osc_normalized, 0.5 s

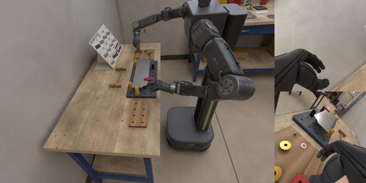R 502 -364 922, 0 1 -100, -2 100 1, 42, tips 12 12 105, 20 67 106, 5 67 105, -8 34 56, -18 33 50. L 349 305 1004, 86 1 -50, -50 0 -86, 22, tips 13 -22 104, 20 -57 105, 5 -57 105, -8 -34 55, -18 -33 50. Base. Camera 273 950 1593, 17 -72 -68, -99 -13 -11

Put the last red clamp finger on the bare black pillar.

[0.031, -0.102, -0.005, 0.000, 0.000, 0.000, -0.05, 0.000, 0.000, 0.000, 0.000, 0.000, 0.000, 0.000, 0.000, 0.000, 0.000, 0.000, 0.000, 0.000, 0.000, 0.000, 0.000, 0.000, 0.000, 0.000, 0.000, 0.000, 0.46, 0.000, 0.000, 0.000, 0.000, 0.000, 0.000, 0.000, 0.000, 0.000, 0.000, 0.000, 0.000, 0.000, 0.000, 0.000, 0.000, 0.000, 0.000]
